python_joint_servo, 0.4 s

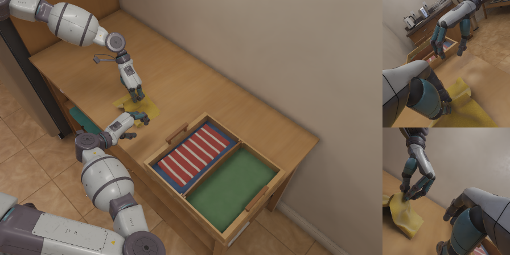R joints 84 55 -85 135 -13 -80 90, 658 -136 88, 57 0 -82, 82 0 57, 50, tips 21 23 153, 30 93 155, 6 94 154. L joints 133 26 -128 84 -26 43 101, 758 10 76, -1 -4 -100, 13 99 -4, 0, tips 18 -47 154, 27 -63 155, 5 -62 155. Torso joints 415. Base. Camera 291 -826 1114, 41 42 -81, 70 -71 -1
right.servo_j([1.472, 0.962, -1.486, 2.354, -0.220, -1.390, 1.564])
right.gripper.move(0.050)
right.move_thumb(0.021, 0.023, 0.153)
right.move_index(0.030, 0.093, 0.155)
right.move_middle(0.006, 0.094, 0.154)
left.servo_j([2.318, 0.462, -2.237, 1.459, -0.455, 0.743, 1.757])
left.gripper.move(0.000)
left.move_thumb(0.018, -0.047, 0.154)
left.move_index(0.027, -0.063, 0.155)
left.move_middle(0.005, -0.062, 0.155)
torso.move(0.415)
base.move(0.000, 0.000, 0.000)

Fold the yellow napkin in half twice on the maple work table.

left.servo_j([2.328, 0.464, -2.236, 1.462, -0.455, 0.749, 1.763])
left.move_thumb(0.024, -0.075, 0.144)
left.move_index(0.028, -0.044, 0.148)
left.move_middle(0.007, -0.053, 0.150)
